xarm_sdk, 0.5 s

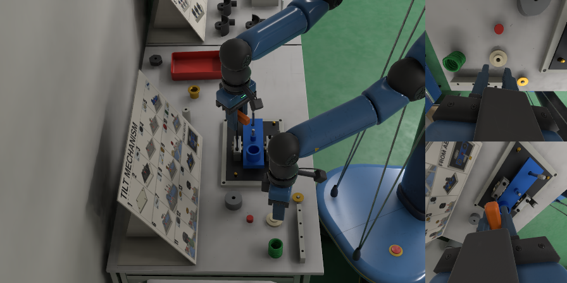R 618 -17 160, 0 0 -100, -94 -33 0, 21. L 609 213 57, 0 0 -100, -59 -81 0, 30. Base. Camera 1071 986 1286, -24 -63 -74, -92 40 -4
right.set_servo_cartesian([618.4, -16.7, 160.0, 179.7, -0.1, -70.6])
right.set_gripper_position(194)
left.set_servo_cartesian([608.8, 213.2, 57.1, -179.8, -0.2, -36.3])
left.set_gripper_position(269)
base.move(0.0, 0.0, 0.0)

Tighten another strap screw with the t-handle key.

right.set_servo_cartesian([618.3, -16.8, 159.9, 179.8, 0.0, -5.9])
right.set_gripper_position(91)
left.set_servo_cartesian([608.7, 213.2, 57.2, -179.8, -0.2, -36.3])
base.move(-0.1, -0.1, 0.0)
